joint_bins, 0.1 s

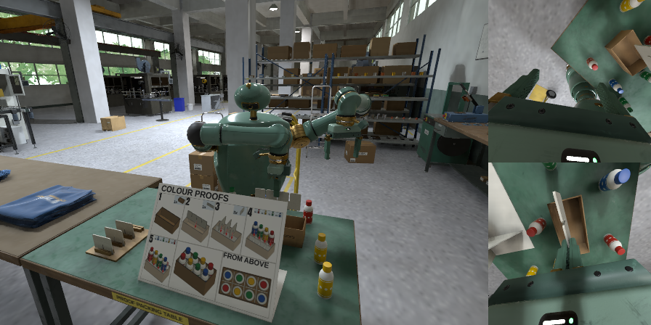R joints 119 9 -98 82 -105 107 -23, 498 4 1034, -1 0 -100, -87 49 1, 2. L joints 150 51 -115 103 163 -121 89, 447 274 1147, 0 0 -100, 0 -100 0, 110. Torso joints 268. Base. Camera 1319 -252 1432, -94 16 -31, 17 99 -1

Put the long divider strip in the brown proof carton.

123 125 126 124 126 124 130 9 128 128 128 128 128 128 128 255 128 128 128 128
